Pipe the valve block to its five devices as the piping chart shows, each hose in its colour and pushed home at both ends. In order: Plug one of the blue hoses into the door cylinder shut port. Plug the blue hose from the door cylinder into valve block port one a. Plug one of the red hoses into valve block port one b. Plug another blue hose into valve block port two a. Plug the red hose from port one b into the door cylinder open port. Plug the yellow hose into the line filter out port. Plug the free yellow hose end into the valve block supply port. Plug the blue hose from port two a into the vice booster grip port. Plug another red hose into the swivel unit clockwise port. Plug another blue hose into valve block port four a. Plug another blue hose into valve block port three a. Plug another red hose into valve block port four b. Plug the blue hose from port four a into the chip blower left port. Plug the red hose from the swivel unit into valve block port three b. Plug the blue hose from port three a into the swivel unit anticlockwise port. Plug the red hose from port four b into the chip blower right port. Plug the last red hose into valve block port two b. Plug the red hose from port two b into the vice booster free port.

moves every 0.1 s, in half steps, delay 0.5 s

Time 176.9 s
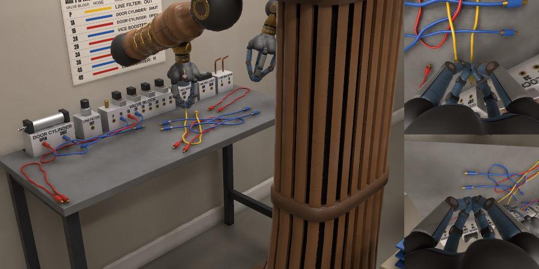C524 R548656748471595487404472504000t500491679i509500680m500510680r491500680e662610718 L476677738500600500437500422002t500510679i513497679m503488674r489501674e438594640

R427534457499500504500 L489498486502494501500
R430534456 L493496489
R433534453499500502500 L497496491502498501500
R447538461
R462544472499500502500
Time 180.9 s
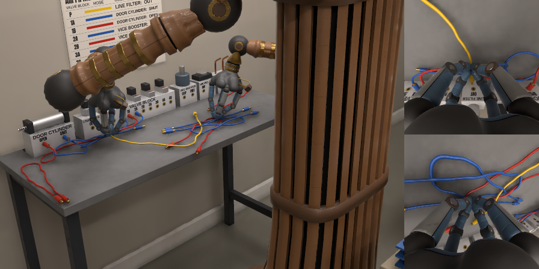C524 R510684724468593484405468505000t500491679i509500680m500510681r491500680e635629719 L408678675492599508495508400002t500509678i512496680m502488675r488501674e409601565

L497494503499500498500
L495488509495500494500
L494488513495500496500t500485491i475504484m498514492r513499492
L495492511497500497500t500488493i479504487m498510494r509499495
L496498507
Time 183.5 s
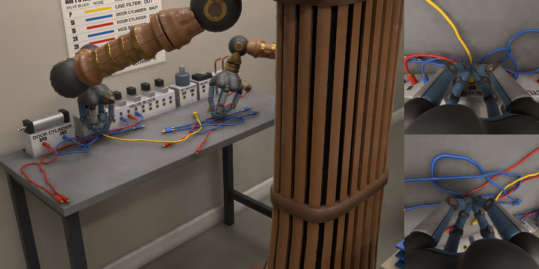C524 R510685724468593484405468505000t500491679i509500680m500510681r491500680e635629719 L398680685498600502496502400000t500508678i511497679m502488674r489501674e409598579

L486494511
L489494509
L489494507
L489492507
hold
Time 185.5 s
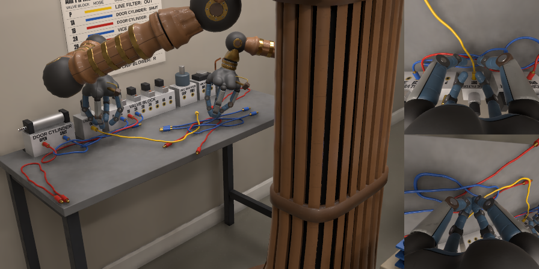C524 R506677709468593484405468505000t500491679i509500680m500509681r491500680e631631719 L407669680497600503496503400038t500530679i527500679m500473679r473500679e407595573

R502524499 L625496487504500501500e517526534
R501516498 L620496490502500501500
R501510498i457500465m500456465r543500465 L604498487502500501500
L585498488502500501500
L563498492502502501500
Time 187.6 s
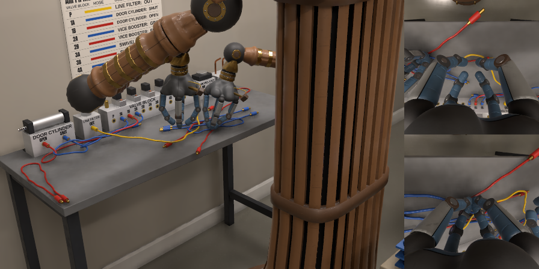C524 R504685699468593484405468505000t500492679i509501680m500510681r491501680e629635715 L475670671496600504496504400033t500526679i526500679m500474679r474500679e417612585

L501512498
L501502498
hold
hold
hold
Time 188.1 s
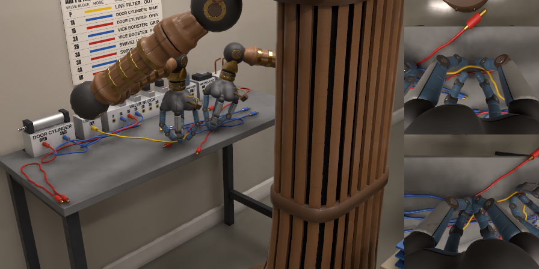C524 R504685699468593484405468505000t500492679i509501680m500510681r491501680e630635715 L475684670500600500496500400033t500526679i526500679m500474679r474500679e419616582

L500502500t500497500i497500500m500504500r503500500
L500504500t500495500i495500500m500506500r505500500
Lt500495500i495500500m500506500r505500500
Lt500495500i494500500m500506500r505500500
Lt500495500i494500500m500506500r505500500
Lt500495500i494500500m500507499r505500500
Lt500495500i494500500m500507499r506500500
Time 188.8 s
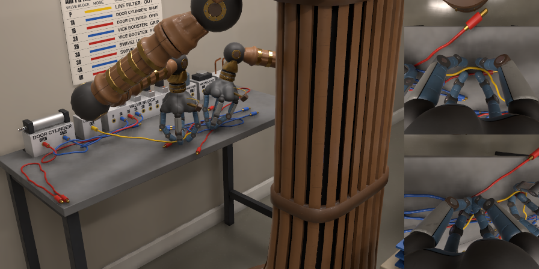C524 R504685699468593484405468505000t500492679i509501680m500510681r491501680e630635715 L475685670500600500496500400032t500526679i526500679m500474679r474500679e420617582

Lt500494500i493500499m500507499r506500500
Lt500493499i492500498m501508499r507500499
Lt500496498i496500497m501509498r508500498
Lt500494497i493501497m501506497r505500497
Lt500484492i478501488m501520488r520500489
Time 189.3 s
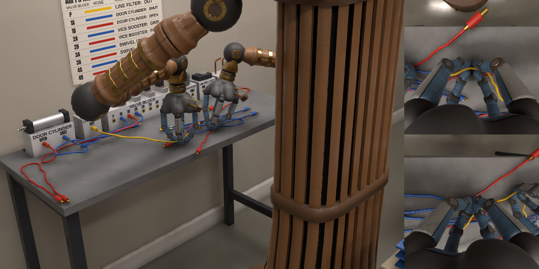C524 R504685699468593484405468505000t500492679i509501680m500510681r491501680e630635715 L475686670500600500496500400016t500518679i518500680m500483680r482500679e420617582

Lt500474484i463500476m501533476r533500477
Lt500468478i455501466m501542466r542500467
Lt500470479m501541467
L501498498
L498486499r538501469
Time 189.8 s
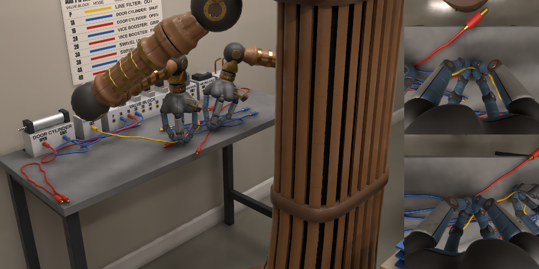C524 R504685699468593484405468505000t500492679i509501680m500510681r491501680e630635715 L475686670500600500496500400010t500516681i518500681m499487681r484500681e420617582

L491470502500496500500
L482460505500488500500
L472458510500480500500
L459458513500478500500
L448456512500480500500e484478497
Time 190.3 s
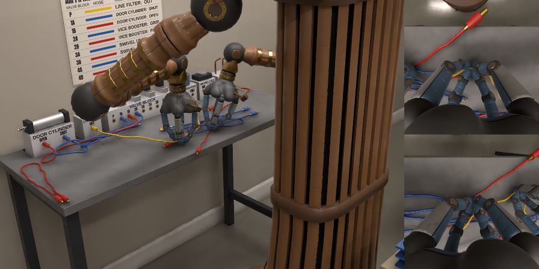C524 R504685699468593484405468505000t500492679i509501680m500510681r491501680e630635715 L475686670500600500496500400005t500513680i516498681m499489680r488499679e420617582

L439454507500484500500
L436452504500488500500
L435450499500492500500e472458488
L436450497499492502500e460430488
L435450499499492502500e464434489
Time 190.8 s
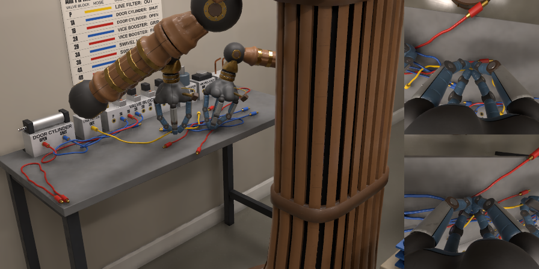C524 R504685699468593484405468505000t500492679i509501680m500510681r491501680e630635715 L468676673500600500509500400005t500513680i516498681m499489680r488498679e418614582

L437450500500494500500e476454489
L437452500500494500500
L435452499500492500500
L437452494
L438454490
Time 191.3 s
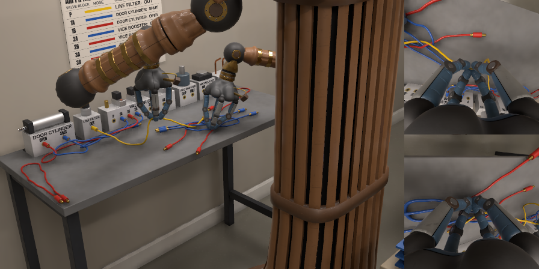C524 R504685699468593484405468505000t500492679i509501680m500510681r491501680e630635715 L451663674500600500520500402004t500513679i516498680m499489680r488498679e411603578

L438456483500504500500e482454478
L438458477500508500500e474428469
L441462468501514502500e479434460
L443468460501518502500e489460455
L448474457500522500500e495476455
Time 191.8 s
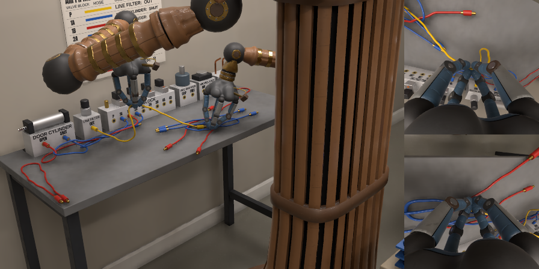C524 R504685699468593484405468505000t500492679i509501680m500510681r491501680e630635715 L433649674500600500526500403004t500513679i516498681m499489680r488498679e406593574

L452476458500524500500e497480455
L461480463500522500500
L468482467500516500500
L478486477498512499500
L488492486498508499500
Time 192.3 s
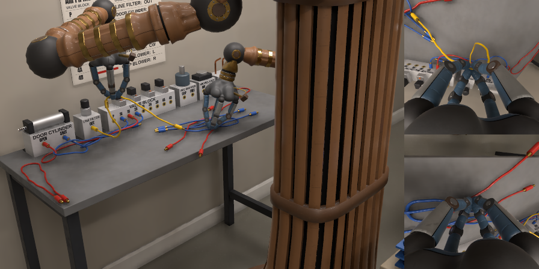C524 R504685699468593484405468505000t500492679i509501680m500510681r491501680e630635715 L416639666499600500516500401004t500513679i516498681m499489680r488498679e401579564

L493496494500504500500
hold
L502498499
hold
hold
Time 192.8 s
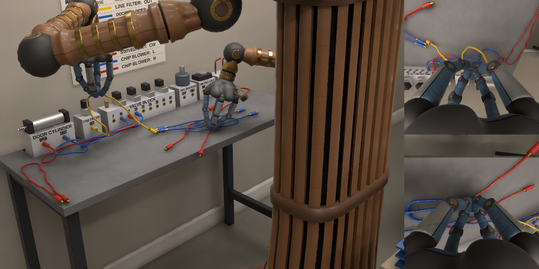C524 R504685699468593484405468505000t500492679i509501680m500510681r491501680e630635715 L406634657500600500498500400004t500512679i516498681m499489680r488498679e400575553

hold
L502500501
hold
hold
L502498501
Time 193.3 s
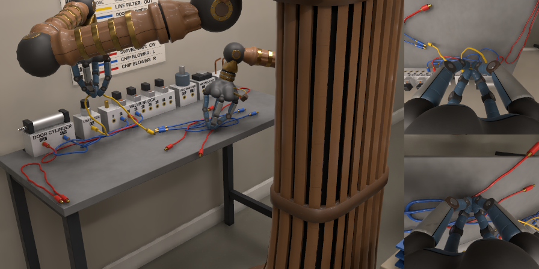C524 R504685699468593484405468505000t500492679i509501680m500510681r491501680e630635715 L405633656500600500496500400004t500512679i516498680m499489680r488498679e401574553

hold
hold
hold
hold
hold
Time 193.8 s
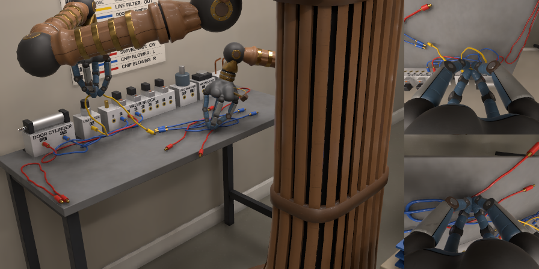C524 R504685699468593484405468505000t500492679i509501680m500510681r491501680e630635715 L405633656500600500496500400004t500512679i516498680m499489680r488498679e401574553

hold
R500490500i457499466m500456465r543499466 L505512485500508500500
R501472502t500522484i464499473m500463472r536499473 L505526468500514500500
R503454509502500499500t500505493i489500489m500489489r511500489 L504538451500520500500
R509440519504500495500t500485501i516500501m500511497r484500501 L505546441500526500500e513516443
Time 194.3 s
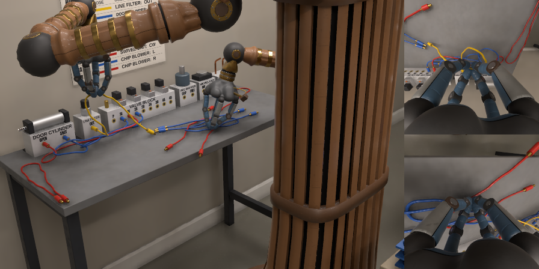C524 R504685699468593484405468505000t500492679i509501680m500510681r491501680e630635715 L405633657500600500496500400004t500512679i516498680m499489680r488498679e401574553

R514438531506500493500t500485500i517500499m500517499r483500499 L508554433500528500500e517516438
R517440541509500492500t500487501 L510556432500530500500
R519442549509502490500 L508558431500530500500
R518444551510502488500 L508558431500530500500
R517442553510502488500m500501500 L504558437500530500500
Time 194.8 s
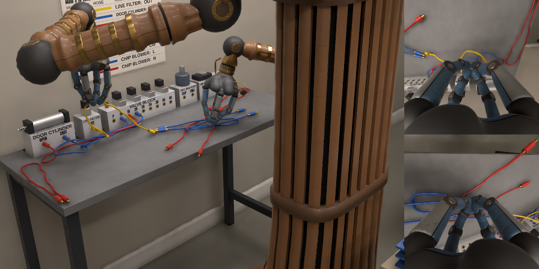C524 R504678701469594485405469504002t500488678i510500679m500510679r490500679e629633717 L405640649500600500484500401004t500512679i516498681m499489680r488498679e402577546

R517442555510502488500e483444549 L502558444499528502500
R519442556509500490500e492416562 L499556454500528500500
R519442556511500491500e495404565 L499554462500526500500
R517444555511502491500e496396561 L495554467499524502500
R514448550509502490500e491404550 L494552473499524502500
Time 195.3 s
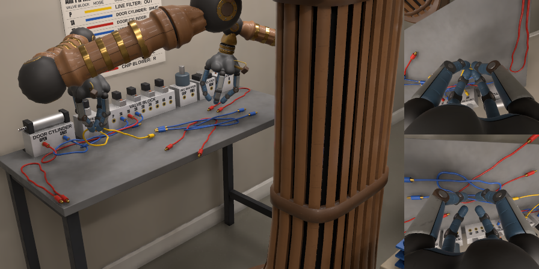C524 R509662713478597493403478503033t500474679i526500679m500526679r474500679e625624728 L407657630500600500456500410004t500512679i516497680m499489680r488498679e409583527

R512456543507502490500e490430534 L492550477500524500500
R511466534506502493500e492440527 L493548481500522500500
R509474526506500495500e497444522 L490546484500520500500
R507480517503500497500e497454516 L491542487500518500500
R506488508e495470509 L493534489499516502500
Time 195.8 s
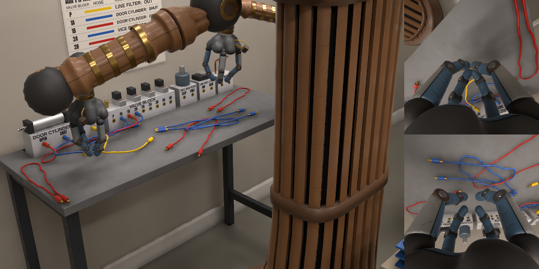C524 R514646729487599503401487503033t500474679i526500679m500526679r474500679e623602743 L406672619500600500435500424004t500512679i515497680m498489680r488499679e415587516

Re497490503 L497524491499512502500
L497510495
hold
hold
hold
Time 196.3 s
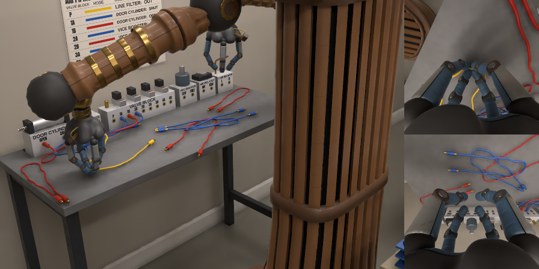C524 R516638737492599508400492503033t500474679i526500679m500526679r474500679e622585751 L403686615500600500421500438004t500513679i515497681m498489680r488499679e416589515

Lt500471480i458503468m502540468r538501470
L499508498502500501500t500481486i469503477m502529477r527501479
Lt500499495i492503491m502505492r505501493
Lt500512499i509504498m503488499r488501500
L501504498t500513501i512504500m504485501r485500502
Lt500514502i513503502m505483503r485501503
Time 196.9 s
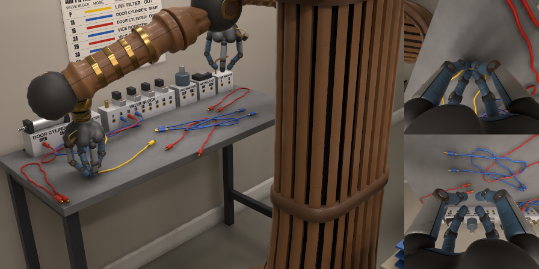C524 R516638737492599507400492503033t500474679i526500679m500526679r474500679e623583751 L403687614500600499419500442005t500513679i515497680m498488680r488499679e416589515

Lt500511502i511501502m503488502r488501502
Lt500508502i508500502m501492502r491501502
Lt500503501i503500500m500497500r497500500
Lt500492497i488499495m499512495r512500495
Lt500482492i474499487m499526487r527500487
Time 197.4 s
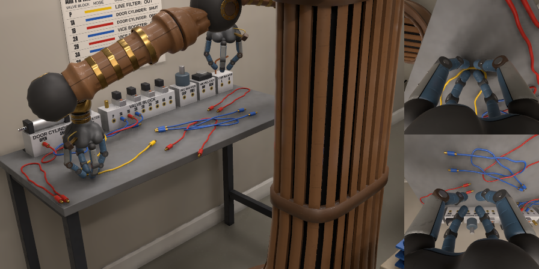C524 R516638737492599507400492503033t500474679i526500679m500526679r474500679e623584751 L402688614500600500419500442024t500522677i522500678m500478678r478500678e417589514

Lt500474486i464500478m500536478r536500478
L502494499t500483490i476500484m500524484r524500484
L502472499t500491495i487500493m500513492r512500493
L502450499t500497499i495500498m501505498r505500498
L502432501t500502502i502500502m501497503r498500503e486460498
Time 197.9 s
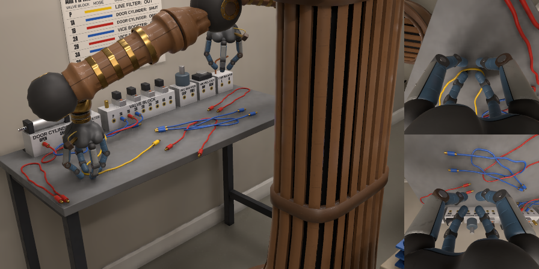C524 R516638737492599508400492503033t500474679i526500679m500526679r474500679e623583751 L402688614500600500419500442027t500524677i522500676m500477676r478500676e417589514

L507424506t500507504i510500505m501490506r490500506
L526434531500506500500t500508505i512500507m501488507r488500507
L551452559502510499500t500508504i513500506m500488505r487500505
L566472580505514497500
L569486590507516498500
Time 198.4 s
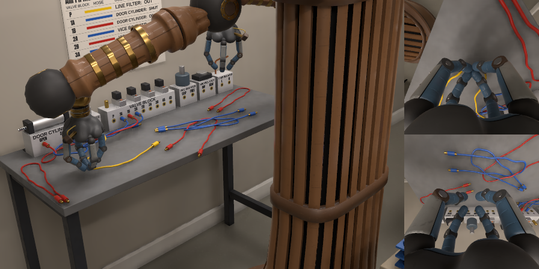C524 R516638737492599508400492503033t500474679i526500679m500526679r474500679e623583751 L402681614500600500419500442006t500515673i510500671m499490671r490500671e416587513

L570492594507516498500t500501500
L574492593507516498500e477520591
L574494593507516498500e478514594
L573494591507516498500
L573494589507514498500
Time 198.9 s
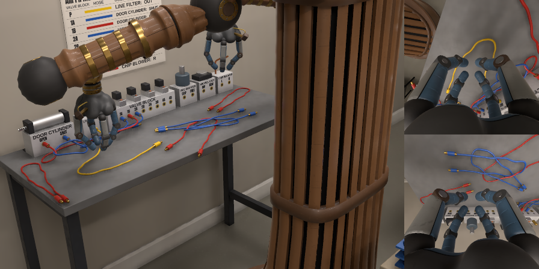C524 R516638737492599508400492503033t500474679i526500679m500526679r474500679e623584751 L413668628501600503414502449031t500525679i525500679m500475679r475500678e411582520

L570492586507514496500
L563494575507514498500
L552496562505512497500
L539498545505508497500
L525500528504504499500e502504534
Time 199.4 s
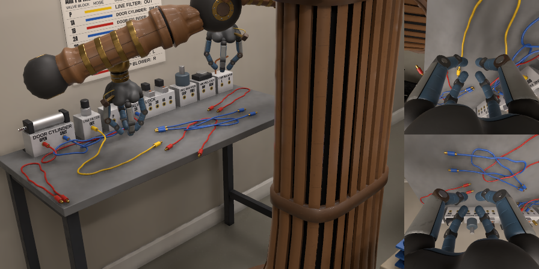C524 R516638737492599508400492503033t500474679i526500679m500526679r474500679e623583751 L433666654503600508408506462033t500526679i526500679m500474679r474500679e405587545

L515500513
hold
L501498498
hold
hold
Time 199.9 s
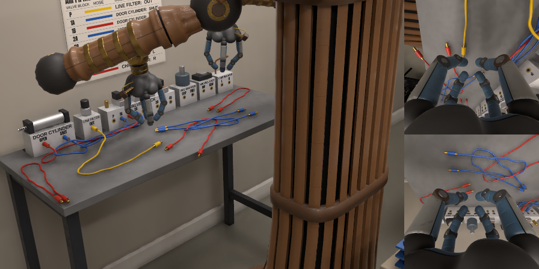C524 R516638737492599507400492503033t500474679i526500679m500526679r474500679e623583751 L447665672506599511404509472033t500526679i526500679m500474679r474500679e405591566

hold
L503510490498504501500
L504524480495506503500
L504540472493508504500
L504550466489512507500
L506556466489512507500
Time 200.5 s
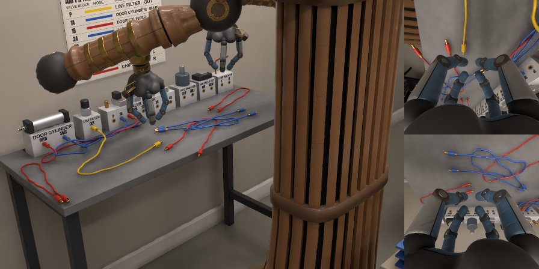C524 R516638737492599507400492503033t500474679i526500679m500526679r474500679e623583751 L448665673506599512404509473033t500526679i526500679m500474679r474500679e405591568

L507556469489510507500
L503550476492508506500
L501542484
L500532492499502502500
L501522496
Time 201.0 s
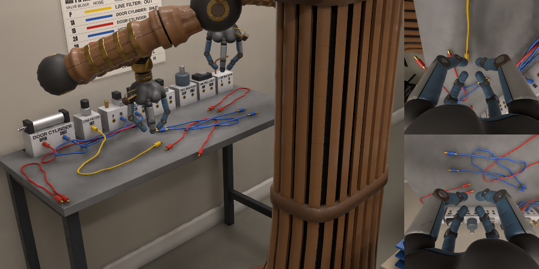C524 R516638737492599507400492503033t500474679i526500679m500526679r474500679e623583751 L449674668504600506402505479033t500526679i526500679m500474679r474500679e405592568

L501512498
hold
hold
Lt500498500i498500500m500502500r502500500
Lt500496500i496500500m500504500r504500500
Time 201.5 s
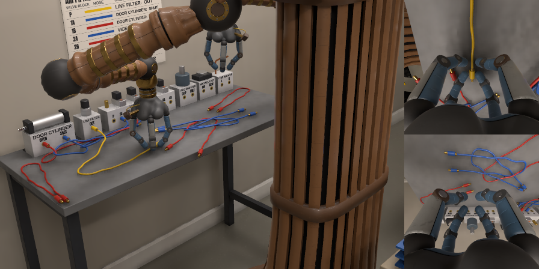C524 R516638737492599507400492503033t500474679i526500679m500526679r474500679e623583751 L449687662500600500401500485033t500526679i526500679m500474679r474500679e407596569

Lt500496500i496500500
Lt500496500i496500500m500504500r504500500
Lt500496500i496500500m500504500r504500500
Lt500496500i496500500m500499500r499499500
Lt500496500i496500500
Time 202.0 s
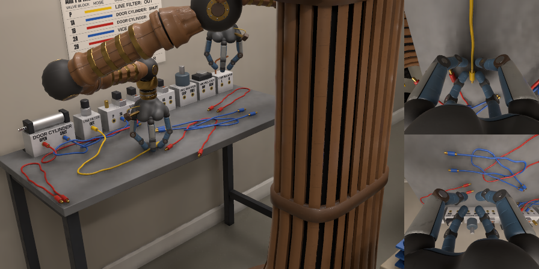C524 R516638737492599507400492503033t500474679i526500679m500526679r474500679e623583751 L449688662499600500401500485030t500525679i525500678m500475678r475500678e407596569

Lt500496500i496500500
Lt500497501i497500501
Lt500496501i496500501m500499501
Lt500496500i496501500
Lt500494500i495501500
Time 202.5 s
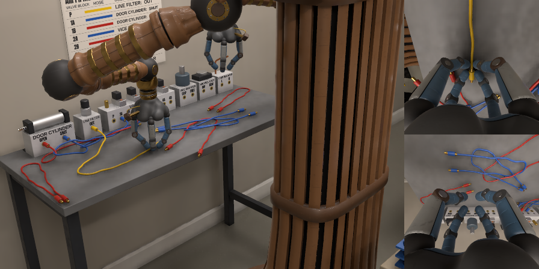C524 R516638737492599507400492503033t500474679i526500679m500526679r474500679e623583751 L449688662500600500401500485020t500518678i518500678m500479678r478501678e407596569

Lt500494500i494501500
Lt500493499i499501499
Lt500492496i490502495m500508497r507500498
L507500498t500481488i474502484m500524487r522500488e499496504
L507486498t500473481i462504472m500536477r533500478
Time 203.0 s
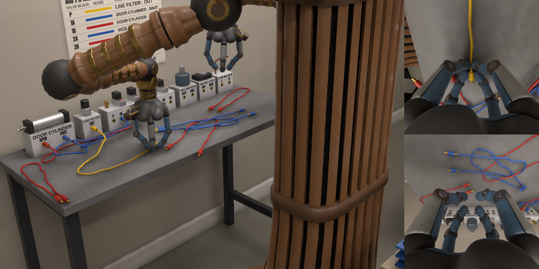C524 R516638737492599507400492503033t500474679i526500679m500526679r474500679e623583751 L449687662499600500401499485017t500513680i514499679m500476679r477500678e407596569

L502468499t500474482i463504473m498530480r527499482
L502456499t500480487i471504480m497517489r515499491
L502458499t500486491i478504487m497509495r507499496
L501468498
L501482498
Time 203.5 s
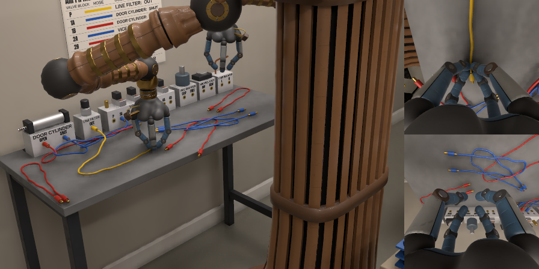C524 R516638737492599507400492503033t500474679i526500679m500526679r474500679e623583751 L450687662499600500401499485003t500509680i512496679m502487675r488501674e407595570

Lt500485491
hold
hold
hold
L498498501503490497500
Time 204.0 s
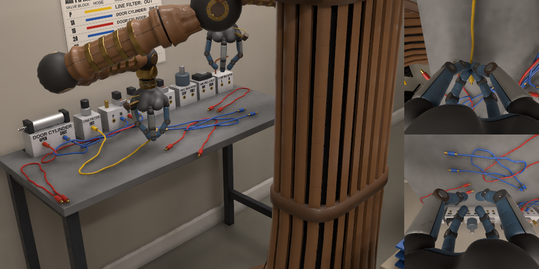C524 R516638737492599507400492503033t500474679i526500679m500526679r474500679e623583751 L450677662500600500401500485002t500509680i512497680m502488674r488501674e405591569

L491496508506480495500
L485496514510470495500
L482496518514464494500
L480496519514458494500t500484490i476503485m498511493r509499494
L481496521514456496500t500481488i472503482m498515491r513499492
L480496523513454498500t500478486i468503478m498519488r516499489
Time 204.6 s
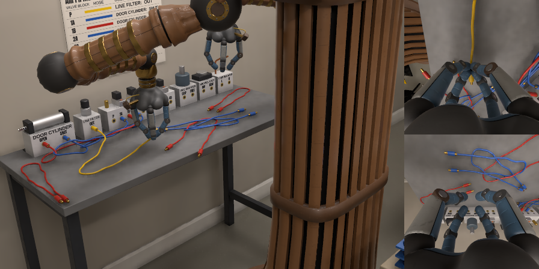C524 R516638737492599507400492503033t500474679i526500679m500526679r474500679e623583751 L450677663501600501402501482002t500509680i512497680m502488674r488501674e405592568

L479496523513454498500t500476484i465503475m497522485r520499487
L479498523511454499500t500473481i462503471m497525482r523499483e516530496
L480498525508452502500t500471479i458503468m497528479r526499481e514526510
L480498525506452502500
L480500525502454501500
